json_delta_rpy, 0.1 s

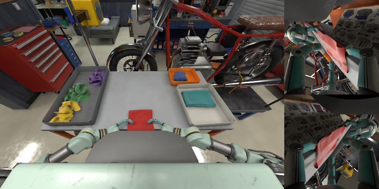R 285 -44 904, 29 83 -47, 16 44 88, 65, tips 0 -40 146, 35 20 146, -35 20 147. L 283 64 904, 31 -83 -47, -17 44 -88, 65, tips 0 40 147, 35 -20 146, -36 -20 147. Base. Head 0 52. Camera 98 0 1489, 61 0 -79, 0 -100 0

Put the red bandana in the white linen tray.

{"right": {"position": {"x": -0.9, "y": -1.2, "z": -1.9}, "grip": 0.37, "thumb": {"thumb_x": 0.0, "thumb_y": -6.2, "thumb_z": -1.0}, "index": {"index_x": 3.7, "index_y": 2.7, "index_z": -1.0}, "middle": {"middle_x": -3.7, "middle_y": 2.7, "middle_z": -1.0}}, "left": {"position": {"x": -0.4, "y": 1.7, "z": -1.8}, "grip": 0.37, "thumb": {"thumb_x": 0.0, "thumb_y": 6.2, "thumb_z": -1.0}, "index": {"index_x": 4.7, "index_y": -2.7, "index_z": -1.0}, "middle": {"middle_x": -4.8, "middle_y": -2.7, "middle_z": -1.0}}}
